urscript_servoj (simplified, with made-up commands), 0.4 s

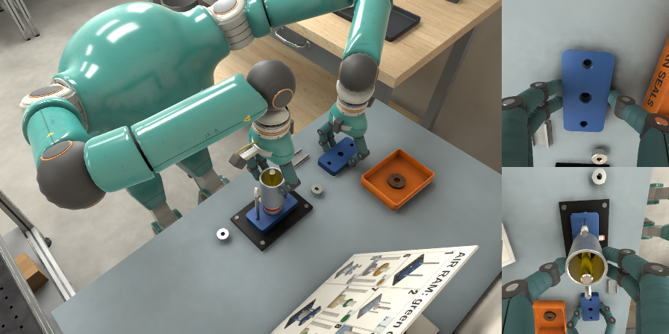R joints 141 45 -77 89 113 -96 -103, 482 3 131, 0 1 -100, -100 0 0, 39, tips 0 -28 145, 12 27 147, -12 28 147. L joints 129 82 -88 114 -75 85 59, 478 230 19, 0 0 -100, 100 0 0, 50, tips 0 34 146, 12 -33 147, -12 -33 147. Torso joints 330. Base. Camera 807 -303 749, -48 38 -79, 66 75 -4
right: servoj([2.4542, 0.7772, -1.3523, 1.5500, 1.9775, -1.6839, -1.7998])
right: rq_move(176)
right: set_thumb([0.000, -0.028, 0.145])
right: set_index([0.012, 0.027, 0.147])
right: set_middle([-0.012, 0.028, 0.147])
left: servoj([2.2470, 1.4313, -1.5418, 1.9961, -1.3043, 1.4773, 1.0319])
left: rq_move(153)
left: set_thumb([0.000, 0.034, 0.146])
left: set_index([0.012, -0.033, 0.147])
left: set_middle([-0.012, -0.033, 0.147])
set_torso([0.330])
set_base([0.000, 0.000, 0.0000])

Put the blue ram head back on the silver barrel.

right: servoj([2.4279, 0.7824, -1.3838, 1.5929, 1.9575, -1.6318, -1.7862])
right: rq_move(206)
right: set_thumb([0.000, -0.009, 0.139])
right: set_index([0.012, 0.012, 0.142])
right: set_middle([-0.012, 0.012, 0.143])
left: rq_move(186)
left: set_thumb([0.000, 0.012, 0.139])
left: set_index([0.012, -0.017, 0.143])
left: set_middle([-0.012, -0.016, 0.142])
set_base([0.000, 0.000, -0.0006])
